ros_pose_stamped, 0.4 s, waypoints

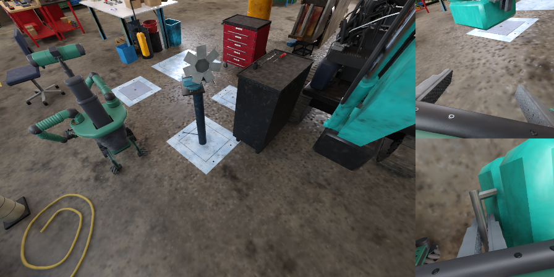R 477 35 277, 29 1 -96, 96 1 29, 11. L 295 295 230, 75 -52 -40, -66 -64 -40, 110. Base. Camera -1874 -31 1703, 52 -39 -76, -64 -76 -4
right_pose: {position: {x: 0.4769, y: 0.0352, z: 0.2770}, orientation: {x: 0.695, y: 0.704, z: 0.107, w: 0.102}}
right_gripper: {position: 0.0114}
left_pose: {position: {x: 0.2955, y: 0.2948, z: 0.2298}, orientation: {x: 0.721, y: -0.423, z: 0.548, w: 0.042}}
left_gripper: {position: 0.1100}
base: {forward: 0.0000, left: 0.0000, turn_left: 0.000}

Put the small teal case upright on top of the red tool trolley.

right_pose: {position: {x: 0.4778, y: 0.0347, z: 0.2822}, orientation: {x: 0.692, y: 0.701, z: 0.124, w: 0.121}}
right_gripper: {position: 0.0000}
left_pose: {position: {x: 0.2947, y: 0.2945, z: 0.2307}, orientation: {x: 0.720, y: -0.423, z: 0.549, w: 0.042}}
base: {forward: 0.0319, left: 0.0010, turn_left: -0.008}
